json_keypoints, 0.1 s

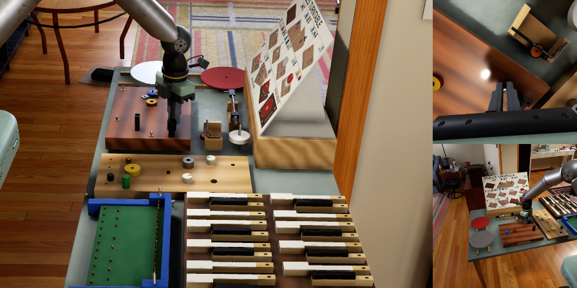R 524 268 826, -1 0 -100, 63 -78 0, 6. Base. Camera 544 -1274 1673, 5 86 -51, 100 -3 5
{"arm": {"points": [524.8, 267.7, 945.7, 515.7, 277.9, 825.8, 532.1, 257.4, 825.7]}, "base": [0.0, 0.0, 0.000]}

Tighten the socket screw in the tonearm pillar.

{"arm": {"points": [524.6, 267.5, 944.7, 511.8, 283.7, 824.8, 537.3, 252.5, 824.7]}}
